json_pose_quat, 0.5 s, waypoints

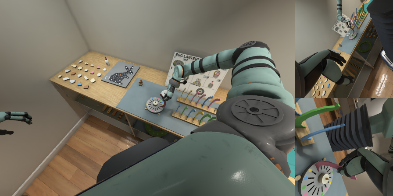R 357 -301 155, 26 30 -92, -78 63 -2, 3, tips 13 30 105, 18 46 105, 3 44 106. L 383 366 334, 0 -2 -100, -34 94 -2, 46, tips 12 -10 104, 18 -69 106, 3 -69 106. Base. Head -25 55. Camera 58 -30 711, 52 -24 -82, -42 -91 0
{"right": {"position": [0.357, -0.301, 0.155], "rotation": [0.188, -0.422, 0.883, 0.080], "gripper": 0.003, "thumb": [0.013, 0.030, 0.105], "index": [0.018, 0.046, 0.105], "middle": [0.003, 0.044, 0.106]}, "left": {"position": [0.383, 0.366, 0.334], "rotation": [0.000, 0.174, -0.985, 0.008], "gripper": 0.046, "thumb": [0.012, -0.010, 0.104], "index": [0.018, -0.069, 0.106], "middle": [0.003, -0.069, 0.106]}, "base": [0.000, 0.000, 0.000], "head": [-0.438, 0.959]}

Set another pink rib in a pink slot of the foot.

{"right": {"position": [0.355, -0.303, 0.160], "gripper": 0.009, "thumb": [0.013, 0.028, 0.105], "index": [0.018, 0.049, 0.105], "middle": [0.003, 0.051, 0.106]}, "left": {"position": [0.383, 0.366, 0.335], "thumb": [0.013, -0.010, 0.104]}}
